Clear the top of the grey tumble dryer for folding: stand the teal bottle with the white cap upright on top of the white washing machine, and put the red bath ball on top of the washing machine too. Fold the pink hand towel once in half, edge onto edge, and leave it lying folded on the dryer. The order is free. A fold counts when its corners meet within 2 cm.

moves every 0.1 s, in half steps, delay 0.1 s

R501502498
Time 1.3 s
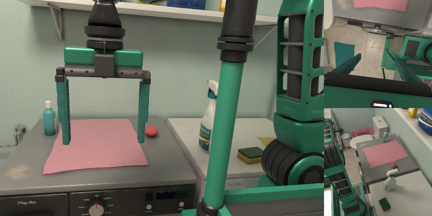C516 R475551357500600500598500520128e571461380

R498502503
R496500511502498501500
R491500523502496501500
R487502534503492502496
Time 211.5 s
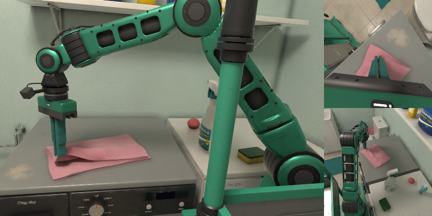C516 R428592414503600495420506560004e520485397

R497508486483498490500
R497508489484498488500
R499508490485498491500
R499510490485498491500
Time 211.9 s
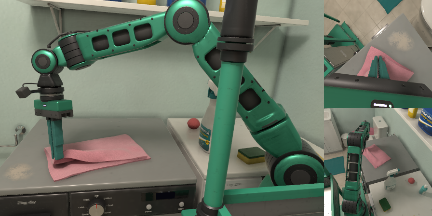C516 R427593411511598484420518558004e515491405

R498510492485498491500
R500510493486498492500
R501508494490500494500
R501506494493500496500
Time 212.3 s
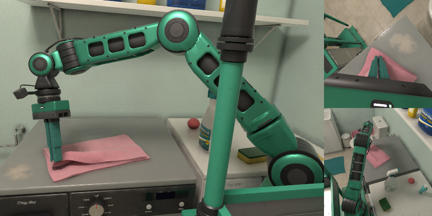C516 R426595410517595475421529554004e511497414

R500504496
R499504497498500499500
hold
hold
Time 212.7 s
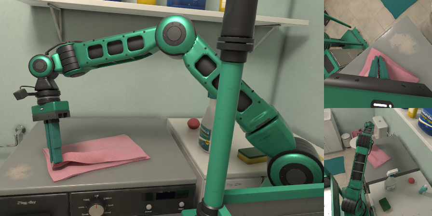C516 R426595410519594472422532554004e510499417

hold
R502502497500500500515
R502500497500500500506
hold
R499502497
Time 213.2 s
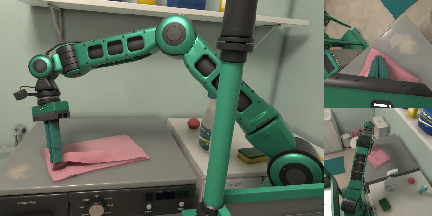C516 R426595410519594472422532554010e510499417

R499502497500500500496
R501502498
hold
hold
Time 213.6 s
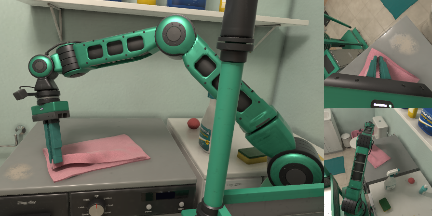C516 R426595410519594471422532554010e510499417

hold
hold
R499500497500500500509
hold
